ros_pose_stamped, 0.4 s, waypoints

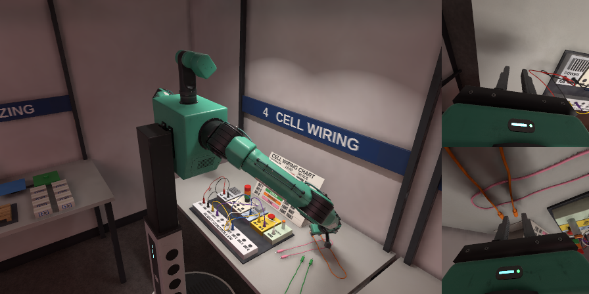R 550 -374 51, 26 51 -82, -89 45 0, 27. L 444 449 192, 0 0 -100, 0 -100 0, 27. Base. Camera -509 -1103 1089, 50 76 -42, 83 -55 -1
right_pose: {position: {x: 0.5505, y: -0.3741, z: 0.0509}, orientation: {x: -0.499, y: 0.813, z: 0.155, w: 0.256}}
right_gripper: {position: 0.0274}
left_pose: {position: {x: 0.4435, y: 0.4493, z: 0.1917}, orientation: {x: -1.000, y: 0.000, z: 0.000, w: 0.000}}
left_gripper: {position: 0.0267}
base: {forward: 0.0000, left: 0.0000, turn_left: 0.000}

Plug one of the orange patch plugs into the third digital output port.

right_pose: {position: {x: 0.5610, y: -0.3554, z: 0.0425}, orientation: {x: -0.499, y: 0.813, z: 0.155, w: 0.256}}
left_pose: {position: {x: 0.4433, y: 0.4489, z: 0.1917}, orientation: {x: -1.000, y: 0.000, z: 0.000, w: 0.000}}
base: {forward: -0.0001, left: 0.0000, turn_left: 0.000}
